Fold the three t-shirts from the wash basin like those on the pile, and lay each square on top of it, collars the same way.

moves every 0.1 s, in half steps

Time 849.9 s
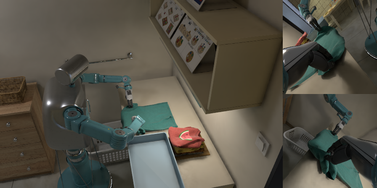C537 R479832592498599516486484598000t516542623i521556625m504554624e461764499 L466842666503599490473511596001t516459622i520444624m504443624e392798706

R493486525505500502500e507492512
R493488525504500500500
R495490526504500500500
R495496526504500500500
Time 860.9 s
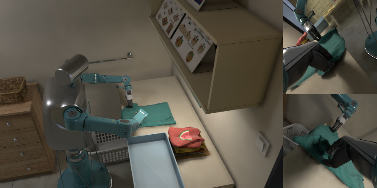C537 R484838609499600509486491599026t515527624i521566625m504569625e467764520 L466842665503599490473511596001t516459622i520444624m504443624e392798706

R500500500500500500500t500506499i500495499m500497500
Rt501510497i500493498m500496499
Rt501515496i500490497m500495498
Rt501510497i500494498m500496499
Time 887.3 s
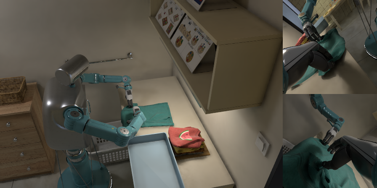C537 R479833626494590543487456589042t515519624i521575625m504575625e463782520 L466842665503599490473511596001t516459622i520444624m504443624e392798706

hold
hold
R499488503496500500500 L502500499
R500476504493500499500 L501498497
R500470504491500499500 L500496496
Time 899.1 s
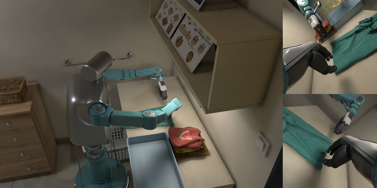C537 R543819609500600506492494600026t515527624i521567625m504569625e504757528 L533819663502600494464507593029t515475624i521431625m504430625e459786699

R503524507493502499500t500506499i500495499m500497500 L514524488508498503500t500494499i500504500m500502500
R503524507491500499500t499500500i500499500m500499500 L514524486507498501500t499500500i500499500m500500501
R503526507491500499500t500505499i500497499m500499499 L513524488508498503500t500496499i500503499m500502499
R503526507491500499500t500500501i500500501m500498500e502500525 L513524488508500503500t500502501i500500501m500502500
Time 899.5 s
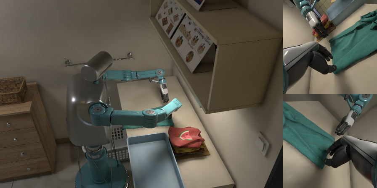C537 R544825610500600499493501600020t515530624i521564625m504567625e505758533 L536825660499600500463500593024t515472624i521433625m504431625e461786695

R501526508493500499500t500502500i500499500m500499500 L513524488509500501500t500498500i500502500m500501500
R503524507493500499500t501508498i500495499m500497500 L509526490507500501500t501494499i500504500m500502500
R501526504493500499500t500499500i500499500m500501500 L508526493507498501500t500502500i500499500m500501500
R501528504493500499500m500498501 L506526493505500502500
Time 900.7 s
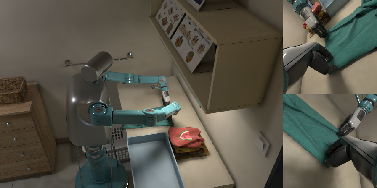C537 R544839612501599489493511599018t515530624i521563625m504564626e504765543 L539838658496599510463490592026t515474624i521433625m504432625e465788687

hold
hold
R500502500 L500504500
R499504498 L500506500
R499506498 L500506500
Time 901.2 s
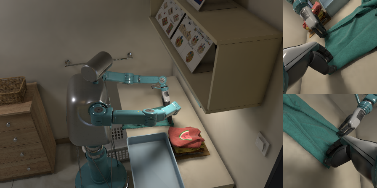C537 R544839612501599490493511599018t515530624i521563625m504564626e504765543 L539839658497599510463490592026t515474624i521433625m504432625e465788687

R499506498 L500506500
R502504499 L500508500
R502504499 L500508500499500503500
hold
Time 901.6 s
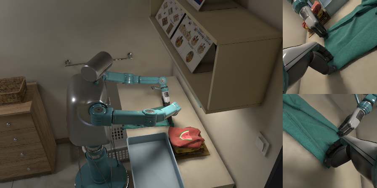C537 R544840612501599490493510599018t515530624i521563625m504564626e504766543 L539840658496599509463490592026t515474624i521433625m504432625e465789687

L500500500500500500500
hold
hold
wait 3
L497500499
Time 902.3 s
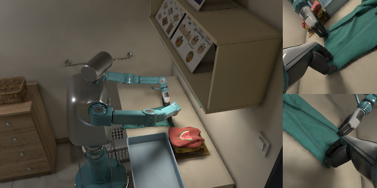C537 R544840612501599490493511599018t515530624i521563625m504564626e504766543 L539840658496599509463490592026t515474624i521433625m504432625e465789687

hold
hold
hold
Rm500499499 Lt500497500i500503500m500504500
Rt500505499i500497499m500497499 Lt500495500m500501500
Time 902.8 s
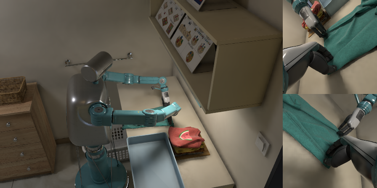C537 R544840612501599490493511599018t515530624i521563625m504563625e504766543 L539840658496599510463490592024t515473624i521434625m504434625e465789687

Rt500501500i501500500m500499500 Lt501489498i500507498m500503499
Rt501506499i500496499m500498499 Lt502483495i500511497m500505498
Rt501510497i500493498m500496499
Rt500499500i500501500m500499500 Lt501492497
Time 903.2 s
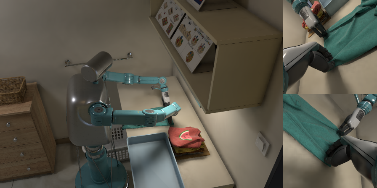C537 R544840612501599490493511599006t516538622i521558624m504560624e504766543 L539840658496599510463490592003t517459621i521443623m504438623e465789687

Rt499497501i500502501m500501501 Lt500495499i499504499m500503500
Rt500501500i500499500m500499500
Rt501511497i499493498m500497499 Lt500495499i499505499m500503500
Rt502515495i499490497m500495498 Lt500494498i500506498m500503499
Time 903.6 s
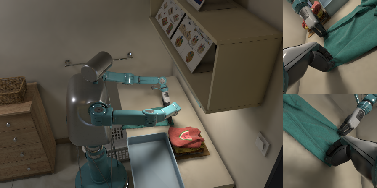C537 R544840612501599490493511599001t516541622i521556623m504558624e504766543 L539840658496599509463490592002t516458621i520443624m504441624e465789687

Rt499497502i500502502m500500501 Lt500495499
Rt499496501i500503501m500500501 Lt500497499i500505499m500502500
Rt500502500i500498500m500498500 Lt500499500i500503499m500501500
Rt500495501i500502500m500501500 Lt500500501i500502500m500500501
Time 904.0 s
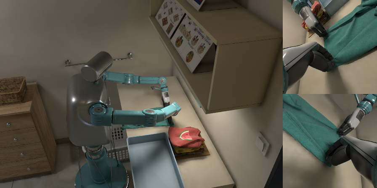C537 R544840612501599490493511599000t516541622i521556624m504557625e504766543 L539840657496599509463490592001t516459622i521443624m504442624e465789687

Rm500501500 Lt500496499i500505499m500502500
Rt500500501i501500500m500499500 Lt500491497i500507498m500503499
Rt501509497i500494498m500496499 Lt501490496i500508497m500504498
Rt500499501i500501501m500500501
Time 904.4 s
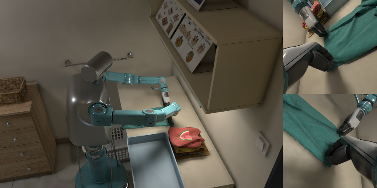C537 R544840612501599490493511599000t516542622i521555624m504555624e504766543 L539840658496599509463490592000t516459622i521444624m504443624e465789687

Rt500498501i500502501m500501501 Li499508497
Rt500502500i500499500m500499500 Lm501503499
Rt501512496i500493497m500496498
Rt500498501i500500501m500501500
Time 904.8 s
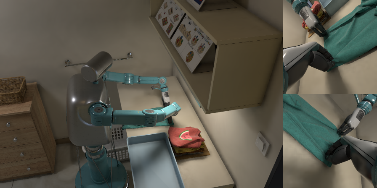C537 R544840612501599490493511599000t516544622i521554624m504554624e504766543 L539840658496599509463490592000t516459622i521444624m505443624e465789687

Rt499498502i500499502m500497501
Rt499498502m500497501
Rt500502501i500494500
Rt500505500i500493499m500494500
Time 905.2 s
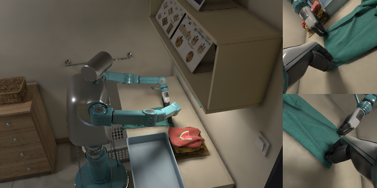C537 R544840612501599490493511599000t515541625i521553626m504552625e504766543 L539840658496599509463490592000t516459622i521444624m505443624e465789687

Rt500505500i500493498m500495500
Rt500506500m500495500
Rt501507498i499494498m500498499
Rt502515495i498489496m500495497
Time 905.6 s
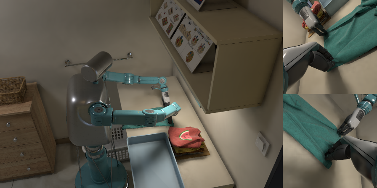C537 R544840612501599490493511599000t515542626i522551626m504548626e504766543 L539840658496599509463490592000t516459622i521444624m505443624e465789687

Rt502522492i498484494m501493496
hold
hold
hold
R499496503504500499500 L501494497497500499500
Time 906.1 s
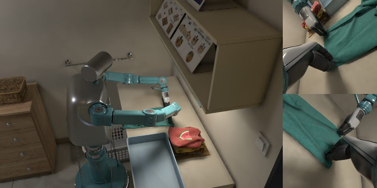C537 R544840612501599490493511599000t513542626i518550625m505548626e504766543 L539840658496599509463490592000t516459622i521444624m505443624e465789687

R500490504506500500500 L501490497495500498500
R501488504507502501500 L500488496495500498500
R500488504507500501500 L500490494495500498500
R498490505507500501500 L501490493492500497500
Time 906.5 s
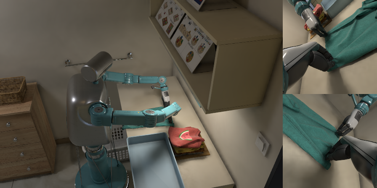C537 R544838613501600494493506600000t513542626i518550625m505548626e504766541 L539838656497600506463493593000t516459622i521444624m505443624e465789688

R498488505506500500500 L502488495492500497500
R500490504506500500500t502502499i504499500m499503500e500494494 L503488497494500496500
R502490506507500501500t502501499i504500500 L501488497495500498500
R501494504504500500500 L501494497
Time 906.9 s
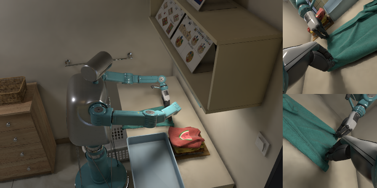C537 R544835614500600499493501600000t514542625i521552626m504550626e504765540 L539836655500600501463499593000t516459622i521444624m505443624e464789688

Rt501503499i500497499m500500499
Rt501509497i499494498m500498499
Rt501511496i499492497m500497498
Rt501510496i499493497m500498499
Rt502508497
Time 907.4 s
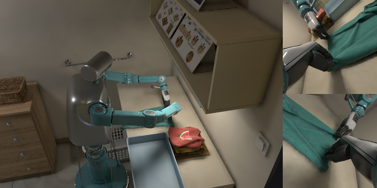C537 R544835614501600500493500600000t514543624i521551626m504550625e504765540 L540836655500600501463499593000t516459622i521444624m505443624e464789688

Rt502511496i499492497m501497499
Rt502513495i499491496
hold
Rt502512496i499492497
Rt502513495i499491496m500496498
hold
Rt502511496i499491497m500497499
Rt502512495m500497498
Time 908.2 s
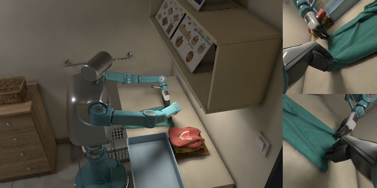C537 R544835614501600500493500600000t514544624i521551626m504549625e504765540 L540836655500600501463499593000t516459622i521444624m505443624e464789688

Rt502511496
Rt502508497i499493497m500498499
hold
Rt502509497
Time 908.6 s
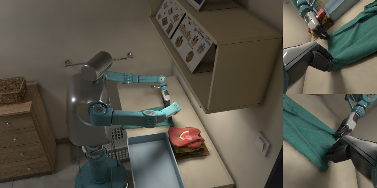C537 R544835614501600500493500600000t514544624i521551626m504549625e504765540 L540836655500600501463499593000t516459622i521444624m505443624e464789688

Rt502512496i499492497m501497499
Ri499491497
Rm501497498
Rt502508497i500493497m500498498
Rt502506498i500495498m500499499
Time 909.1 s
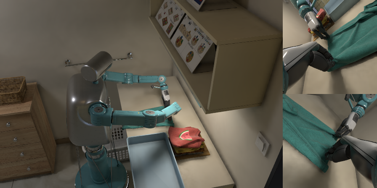C537 R544835614500600500493500600000t514544624i521551626m504550625e504765540 L540836655500600501463499593000t516459622i521444624m505443624e464789688

Rt502508497i499494497m500498499
Rt502513495i498491496m500496498
hold
Rt503514495i499489496
Rt503514495
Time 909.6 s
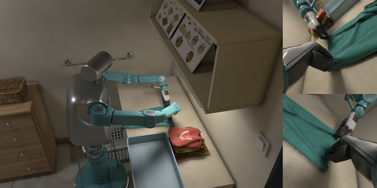C537 R544835614500600500493500600000t514544624i521551626m504550625e504765540 L540836655500600501463499593000t516459622i521444624m505443624e464789688

Rt503513495i500490496
Rt502510497i499492497m501497499
Rt502509497
Rt502510496
Rt502508497i499493497m500498499
hold
Rt502510496i499492497m500497498
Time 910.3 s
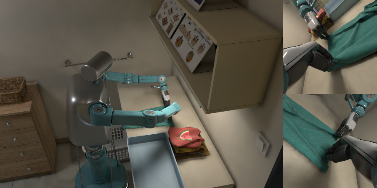C537 R544835614500600500493500600000t514544624i521551626m504550625e504765540 L540836655500600501463499593000t516459622i521444624m505443624e464789688

Rt502511496
R499500498504500500500t502508497i500494498m500499499 L499502503497500499500
R499500496507500501500t502503499i500497499m500501500 L499506503
R500502494509500501500t501493500i500508501m500507500 L500508504497498497500
R500502494511500500500t501494501i500504500m500503501 L500510504
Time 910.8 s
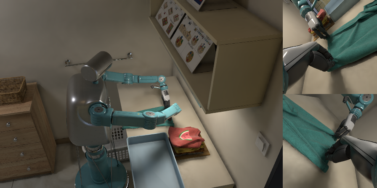C537 R544835614500600504493496600000t514543624i521553626m504552625e504767537 L540836655501600499462501593000t516459622i521444624m505443624e463790689

R500504494512500502500t501492500i500508500m500507500 L498510505496500500500
R500502496510500503500t500490500i500508499m500510500 L497510503496500500500
R500506494507500501500t500489500i500509499m500511500 L499506503495500498500t500493498i500506498m500502500
R498508494506500500500t500492500 L499502503497500497500t499501501i500501500m500499501
